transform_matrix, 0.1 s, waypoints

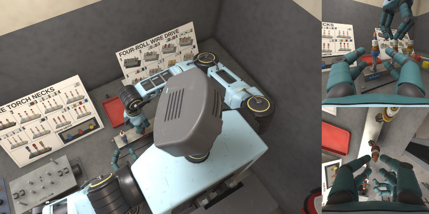R 349 55 176, 0 0 -100, -94 -34 0, 18, tips 18 -17 131, 19 17 131, -19 17 131, -19 -17 131. L 290 151 120, 90 -38 22, -39 -92 0, 42, tips 19 29 131, 19 -30 132, -19 -29 131, -19 29 131. Base. Camera -88 165 1079, 45 -23 -86, -49 -87 -2
right matrix: 0.342 -0.940 0.001 0.349 -0.940 -0.342 -0.002 0.055 0.002 0.000 -1.000 0.176; gripper: 0.018; thumb: 0.018 -0.017 0.131; index: 0.019 0.017 0.131; middle: -0.019 0.017 0.131; ring: -0.019 -0.017 0.131
left matrix: -0.201 -0.390 0.899 0.290 0.086 -0.921 -0.380 0.151 0.976 0.001 0.219 0.120; gripper: 0.042; thumb: 0.019 0.029 0.131; index: 0.019 -0.030 0.132; middle: -0.019 -0.029 0.131; ring: -0.019 0.029 0.131
base: 0.000 0.000 0.000

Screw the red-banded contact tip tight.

right matrix: 0.930 -0.369 0.001 0.337 -0.369 -0.930 -0.001 0.045 0.002 0.001 -1.000 0.175; ring: -0.019 -0.016 0.131
left matrix: -0.201 -0.390 0.899 0.290 0.086 -0.921 -0.380 0.151 0.976 0.001 0.218 0.120; index: 0.019 -0.029 0.131; middle: -0.019 -0.028 0.131
